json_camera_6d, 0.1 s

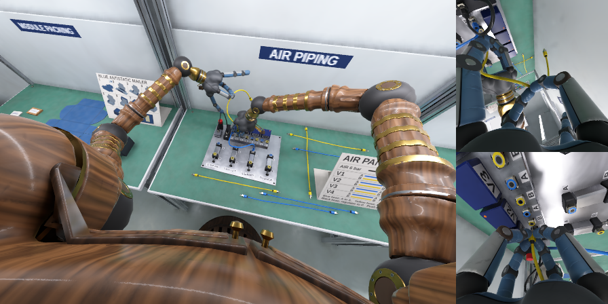R 63 -134 973, -29 29 91, -95 5 -32, 9, tips 0 -14 178, 15 0 178, 1 15 177, -14 -1 177. L 28 -310 837, 80 23 56, -23 -75 63, 0, tips 0 8 164, 116 0 176, -2 -8 164, -130 0 171. Base. Camera 876, 0 -50 -86
{"right": {"position": [0.063, -0.134, 0.973], "rotation": [0.139, 0.956, -0.259, -0.946, 0.050, -0.321], "gripper": 0.009, "thumb": [0.000, -0.014, 0.178], "index": [0.015, 0.000, 0.178], "middle": [0.001, 0.015, 0.177], "ring": [-0.014, -0.001, 0.177]}, "left": {"position": [0.028, -0.310, 0.837], "rotation": [-0.557, 0.626, 0.545, -0.226, -0.746, 0.626], "gripper": 0.000, "thumb": [0.000, 0.008, 0.164], "index": [0.116, 0.000, 0.176], "middle": [-0.002, -0.008, 0.164], "ring": [-0.130, 0.000, 0.171]}, "base": [0.000, 0.000, 0.000]}

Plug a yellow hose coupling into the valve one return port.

{"right": {"position": [0.064, -0.134, 0.974], "rotation": [0.137, 0.956, -0.259, -0.948, 0.050, -0.316], "gripper": 0.000, "thumb": [0.000, 0.001, 0.168], "index": [-0.009, 0.000, 0.163], "middle": [0.000, -0.008, 0.162], "ring": [0.008, 0.000, 0.163]}, "left": {"position": [0.028, -0.310, 0.837], "rotation": [-0.557, 0.626, 0.546, -0.226, -0.746, 0.626], "gripper": 0.000, "thumb": [0.000, -0.011, 0.146], "index": [0.116, 0.000, 0.177], "middle": [0.000, 0.021, 0.136], "ring": [-0.129, 0.000, 0.171]}, "base": [0.000, 0.000, 0.000]}
